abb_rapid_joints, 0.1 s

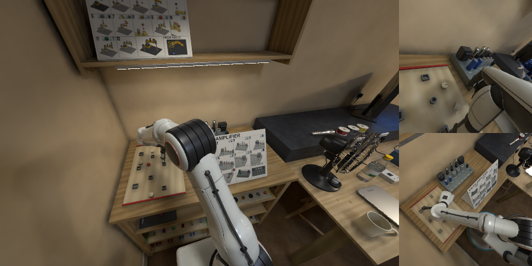R joints -25 31 93 -66 70 91, 682 137 885, 4 -2 -100, 51 -86 4, 91, tips 22 -12 176, 21 139 178, 9 62 106, -15 57 94, -30 56 84. Torso joints 465. Base. Camera 25 134 1545, 77 -21 -61, -27 -96 0
MoveAbsJ [-25.0,31.0,93.0,-65.9,70.3,90.9], vmax, fine, tool0;
g_MoveTo 90.8;
Set_thumb [21.9,-11.5,175.9];
Set_index [21.3,139.5,178.4];
Set_middle [8.5,61.6,105.6];
Set_ring [-14.5,56.9,93.6];
Set_little [-30.0,55.5,84.4];
Set_torso [464.6];
Set_base [0.0,0.0,0.0];

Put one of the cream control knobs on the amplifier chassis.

MoveAbsJ [-25.0,33.2,89.3,-65.3,74.4,85.6], vmax, fine, tool0;
g_MoveTo 73.2;
Set_thumb [21.3,3.1,176.9];
Set_index [21.3,128.5,178.2];
Set_middle [8.4,62.0,105.7];
Set_ring [-14.1,56.9,93.3];
Set_little [-30.3,55.5,83.7];
Set_base [-0.1,0.0,0.0];
